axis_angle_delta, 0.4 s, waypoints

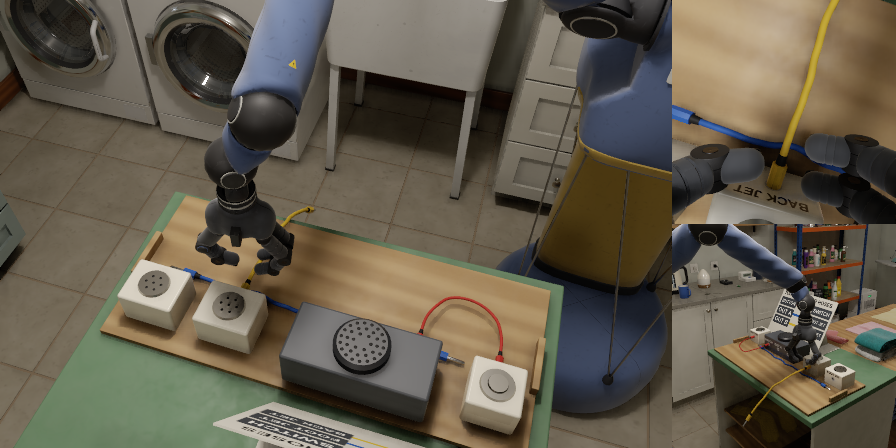R 695 -691 936, -4 -3 -100, -29 96 -2, 27, tips 0 -26 158, 15 24 160, -15 24 160. Base. Camera 1268 -310 1858, -60 -23 -77, -36 93 1

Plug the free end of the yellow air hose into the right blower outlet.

position: -4.7 -0.5 1.3; rotation: -0.23 0.14 0.96 27.1; gripper: 2.8; thumb: 0.0 -0.1 0.0; index: 0.0 -0.1 0.0; middle: 0.0 0.0 0.0
base: 0.0 0.1 0.0
